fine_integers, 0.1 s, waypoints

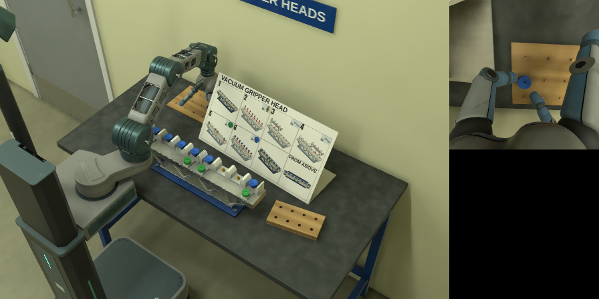R 713 -6 57, 0 0 -100, 68 74 0, 42, tips 0 -30 157, 124 0 138, 0 30 157, -124 0 138. Base. Camera -648 -1170 1579, 55 44 -71, 60 -80 -3
71266,-590,5678,11398,29258,-40,4173,0,-3044,15741,12407,0,13809,0,3029,15745,-12391,0,13823,0,0,0

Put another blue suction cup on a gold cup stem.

71580,-428,4433,11399,29253,-43,4151,0,-3050,15738,12370,0,13818,0,3004,15739,-12419,0,13796,64,1,9
